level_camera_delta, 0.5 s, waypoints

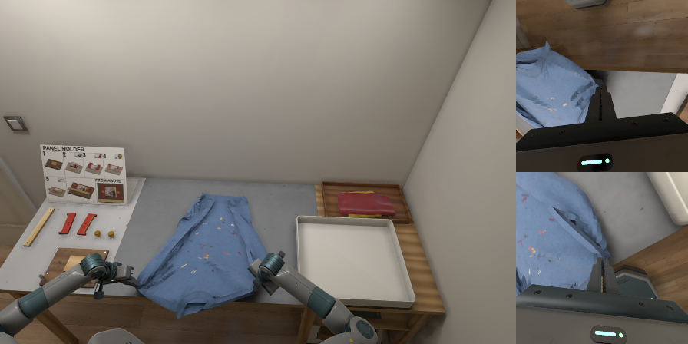R 16 1279 634, -18 97 18, 67 26 -69, 4. L -483 1304 659, 28 93 23, -95 30 -3, 2. Base. Camera 1349, 1 70 71, 100 -2 0

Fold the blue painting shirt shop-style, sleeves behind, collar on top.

R514516476512526511496 L500504494501490497499 B500500500
